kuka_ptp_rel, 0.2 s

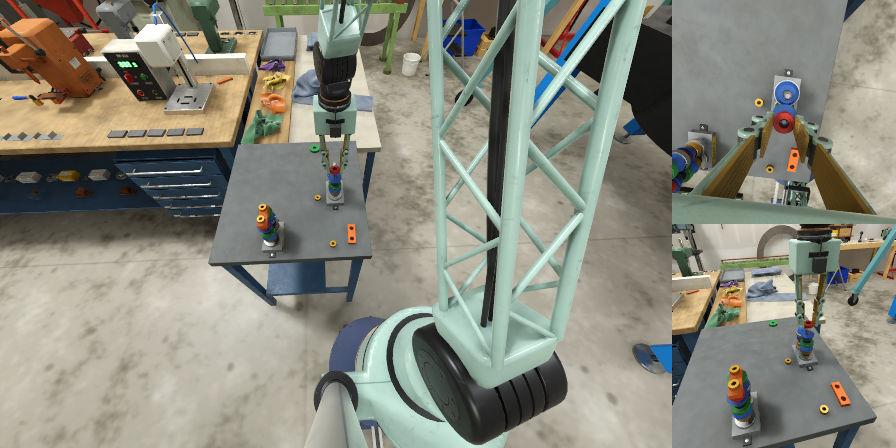R joints -16 33 120 0 28 16, 651 179 197, 0 0 -100, 0 -100 0, 37. Torso joints 260. Camera 47 206 793, 51 -3 -86, -5 -100 0

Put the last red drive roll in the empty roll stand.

PTP_REL {A1 -0.08, A2 0.57, A3 0.43, A4 -0.37, A5 -1.31, A6 0.39}
GRIP(28.2)
